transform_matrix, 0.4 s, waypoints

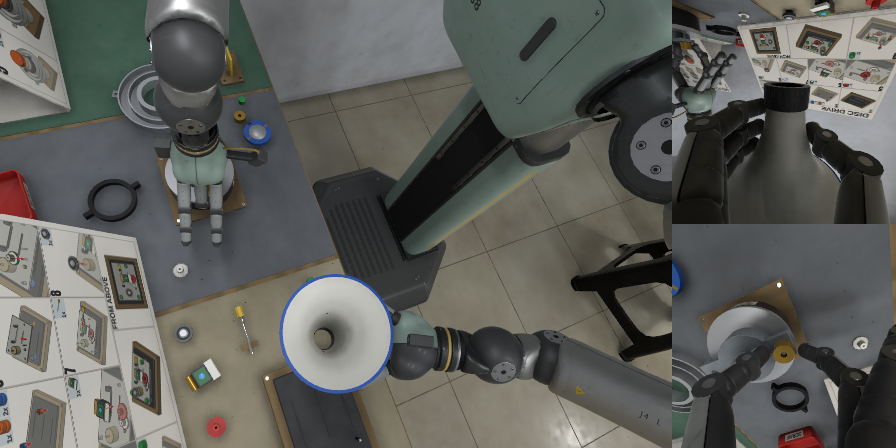R 519 -22 87, 0 0 -100, 32 95 0, 28, tips 0 -24 145, 23 101 131, 0 22 146, -23 100 131. L 427 282 174, 89 -44 -12, 45 89 3, 38, tips 0 29 145, 23 -25 146, 0 -26 146, -23 -33 146. Base. Camera 550 296 766, -30 -26 -92, -92 35 20
right matrix: -0.949 0.316 -0.004 0.519 0.316 0.949 0.000 -0.022 0.004 -0.001 -1.000 0.087; gripper: 0.028; thumb: 0.000 -0.024 0.145; index: 0.023 0.101 0.131; middle: 0.000 0.022 0.146; ring: -0.023 0.100 0.131
left matrix: -0.089 0.450 0.889 0.427 0.083 0.892 -0.444 0.282 -0.993 0.034 -0.117 0.174; gripper: 0.038; thumb: 0.000 0.029 0.145; index: 0.023 -0.025 0.146; middle: 0.000 -0.026 0.146; ring: -0.023 -0.033 0.146
base: 0.000 0.000 0.000

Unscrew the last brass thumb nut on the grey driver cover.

right matrix: -0.390 0.921 0.003 0.520 0.921 0.390 0.003 -0.021 0.001 0.004 -1.000 0.088; gripper: 0.020; thumb: 0.000 -0.019 0.145; index: 0.023 0.103 0.129; middle: 0.000 0.018 0.146; ring: -0.023 0.102 0.129
left matrix: -0.089 0.450 0.889 0.427 0.083 0.892 -0.444 0.282 -0.993 0.035 -0.117 0.174; gripper: 0.023; thumb: 0.000 0.020 0.142; index: 0.023 -0.021 0.145; middle: 0.000 -0.018 0.144; ring: -0.023 -0.028 0.146
